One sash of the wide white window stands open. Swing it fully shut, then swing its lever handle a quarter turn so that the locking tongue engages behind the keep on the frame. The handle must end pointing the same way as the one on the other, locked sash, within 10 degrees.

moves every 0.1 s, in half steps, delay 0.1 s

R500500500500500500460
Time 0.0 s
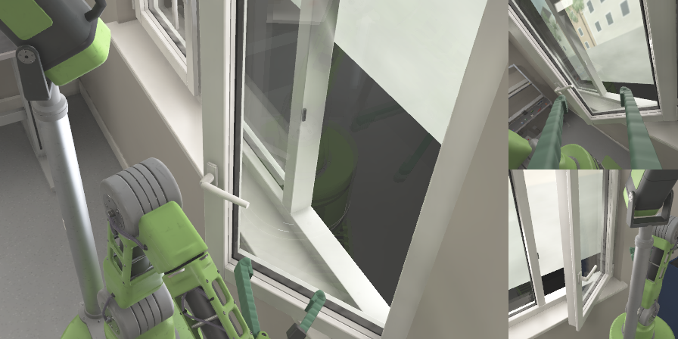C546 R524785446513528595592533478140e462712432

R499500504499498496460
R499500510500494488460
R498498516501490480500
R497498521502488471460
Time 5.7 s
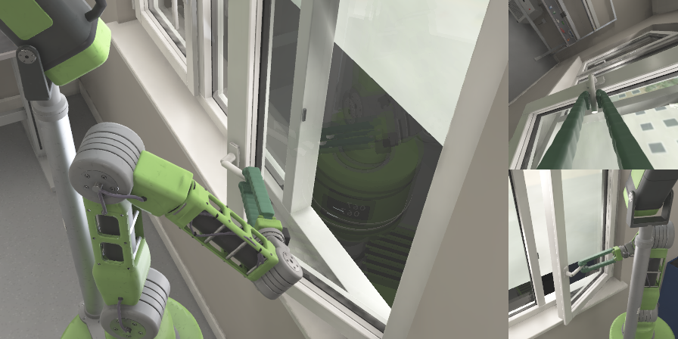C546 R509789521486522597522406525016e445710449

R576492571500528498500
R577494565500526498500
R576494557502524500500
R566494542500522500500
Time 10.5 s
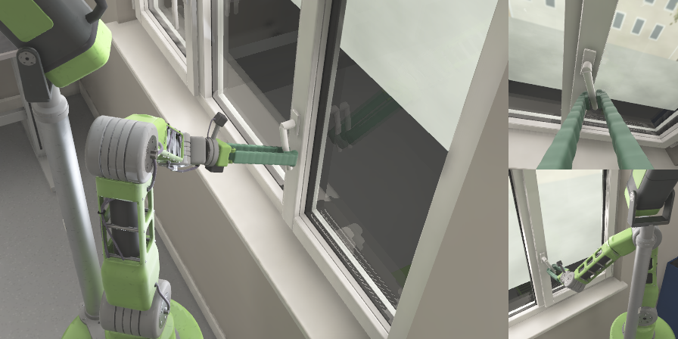C546 R532808560584539538551469420016e450710460

R472502550535496520500
R474498550535496520500
R476494546530496516500
R479492539522496511500
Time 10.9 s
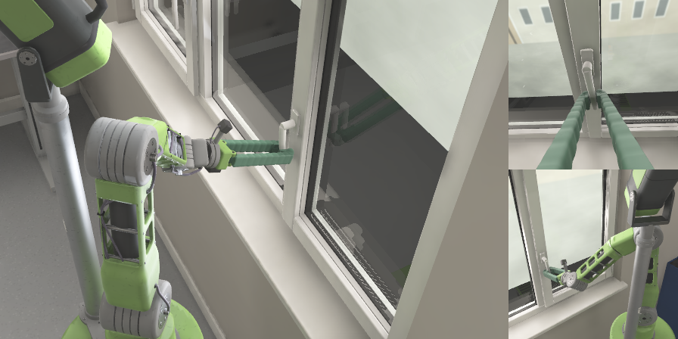C546 R530810565579539548553496416016e450710458

R482490531513496506500
R485490526
hold
hold
R493496511504496499515
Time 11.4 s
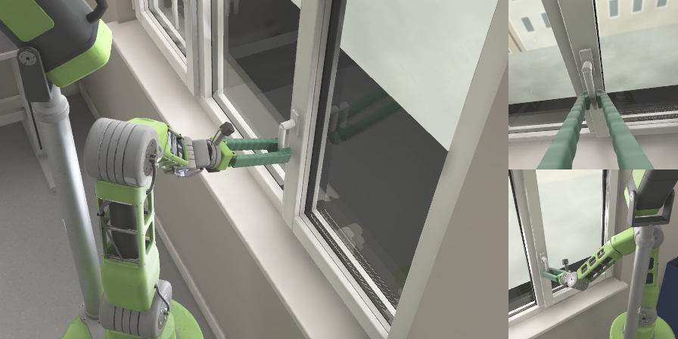C546 R529810566577539550553504416016e450710458

R500500500
R502502498
hold
hold
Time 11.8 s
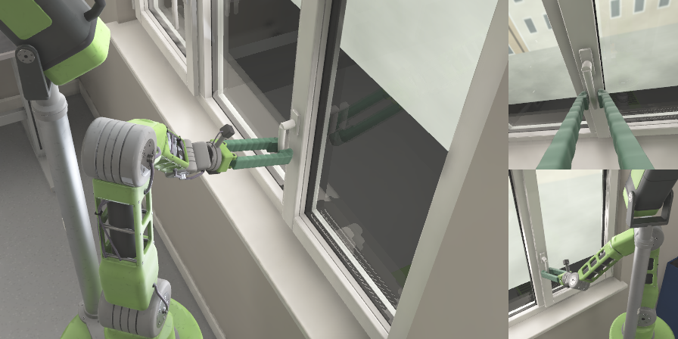C546 R529810566576538552555505416028e450710456

R500498498500500500518
R489492491
R475482479500500500535
R455470466
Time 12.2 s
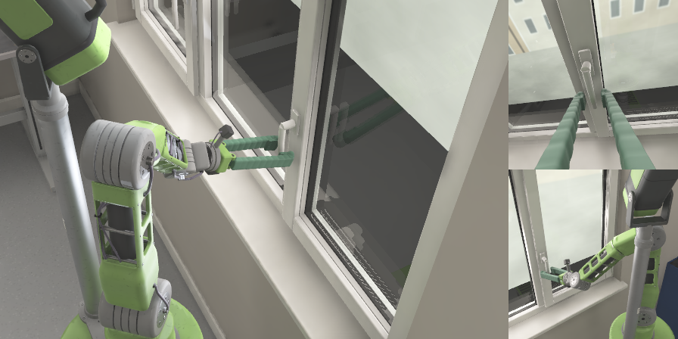C546 R527809565576538552555505416047e450710455

R440460457500500500533
R438450456
R442442457
R453446464
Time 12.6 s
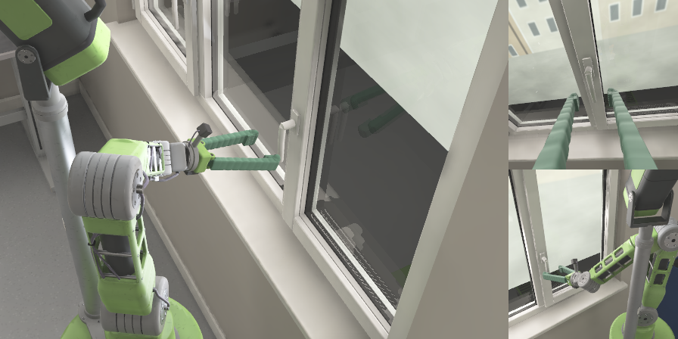C546 R515799556576538552555505417083e447711437

R466458474
R482478488
hold
hold
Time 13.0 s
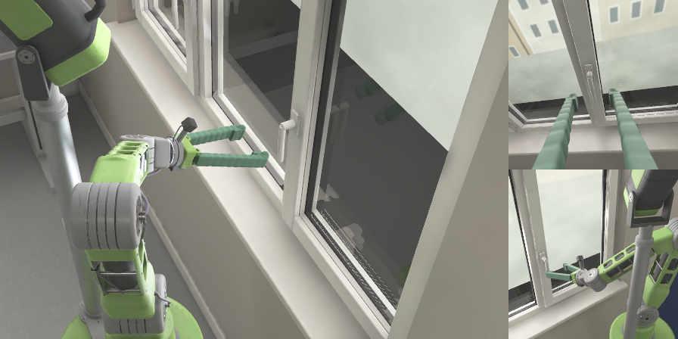C546 R508792551576538552555505417084e449713423

hold
hold
R500498500
hold
hold
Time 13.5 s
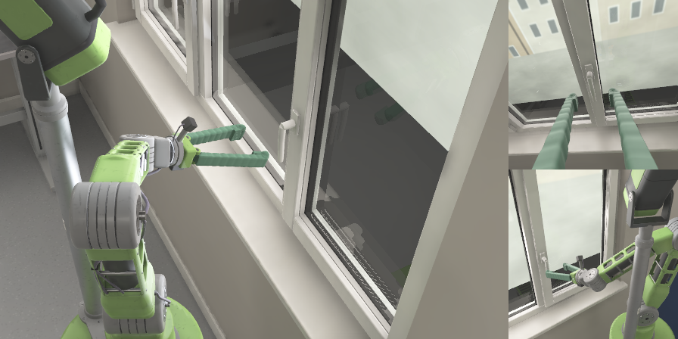C546 R508792551576538552555505417084e449713423

hold
hold
hold
hold
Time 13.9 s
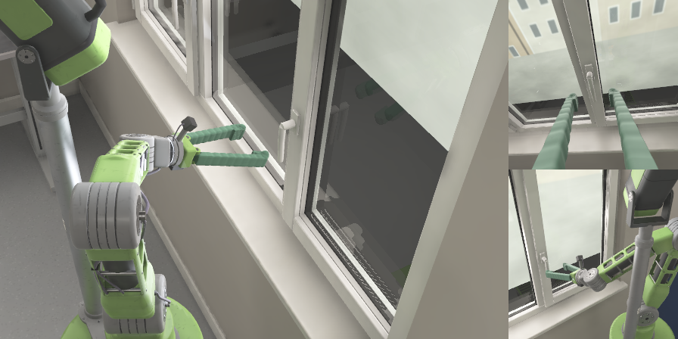C546 R508792551576538552555505417084e449713423

hold
hold
hold
hold
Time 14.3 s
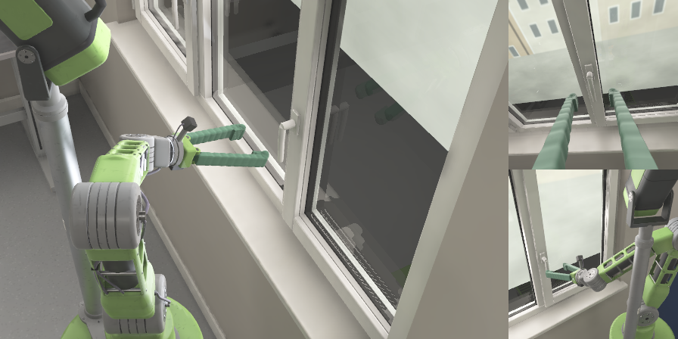C546 R508792551576538552555505417084e449713423

done
